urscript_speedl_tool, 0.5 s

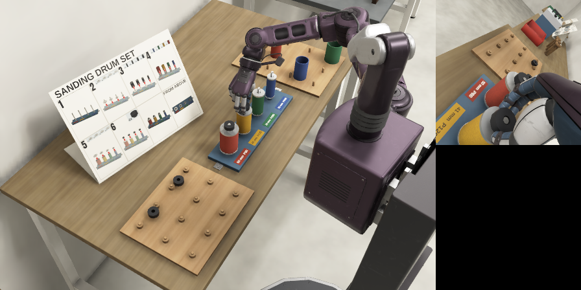R 76 988 1044, 0 100 0, -47 1 -88, 25, tips 11 20 104, 20 58 105, 5 58 105, -8 34 52, -17 33 47. Base. Camera 1107, 0 74 67, 100 0 0

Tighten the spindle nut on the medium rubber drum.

speedl(in_tool([-0.001, -0.001, 0.001, 0.00, 0.00, 1.46]), a=5)
rq_move(223)
set_thumb([0.000, 0.000, 0.000])
set_index([0.000, 0.000, 0.000])
set_middle([0.000, 0.000, 0.000])
set_ring([0.000, 0.000, -0.003])
set_little([-0.001, 0.001, -0.004])
set_base([0.000, 0.000, 0.000])
